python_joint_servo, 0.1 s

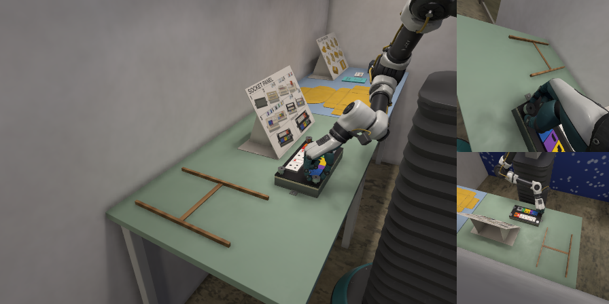R joints -45 18 123 -24 -62 75, 190 -364 68, 1 -1 -100, 63 -78 1, 16, tips 14 24 124, 17 67 125, 7 44 70, -10 42 63, -22 41 57. Torso joints 454. Base. Camera 963 -96 599, -69 -54 -48, -60 80 -4
arm.servo_j([-0.783, 0.321, 2.150, -0.419, -1.090, 1.306])
arm.gripper.move(0.016)
arm.move_thumb(0.014, 0.024, 0.124)
arm.move_index(0.017, 0.067, 0.125)
arm.move_middle(0.007, 0.044, 0.070)
arm.move_ring(-0.010, 0.042, 0.063)
arm.move_little(-0.022, 0.041, 0.057)
torso.move(0.454)
base.move(0.000, 0.000, 0.000)

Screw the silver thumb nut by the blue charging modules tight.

arm.gripper.move(0.008)
arm.move_thumb(-0.001, 0.031, 0.124)
arm.move_index(0.031, 0.061, 0.125)
